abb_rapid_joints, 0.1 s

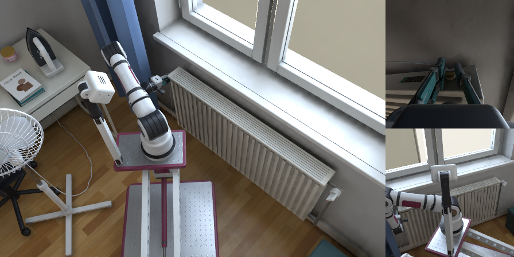R joints -30 65 -11 117 -109 68 109, 894 -44 634, 66 -72 -22, -3 -32 95, 22. Torso joints 205. Camera -540 -238 2184, 56 4 -83, -2 -100 -6
MoveAbsJ [-29.7,65.2,-11.3,117.3,-109.3,67.9,109.4], vmax, fine, tool0;
g_MoveTo 22.3;
Set_torso [205.3];

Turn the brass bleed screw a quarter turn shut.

MoveAbsJ [-26.0,59.1,-9.7,119.5,-111.9,58.8,105.6], vmax, fine, tool0;
g_MoveTo 0.0;
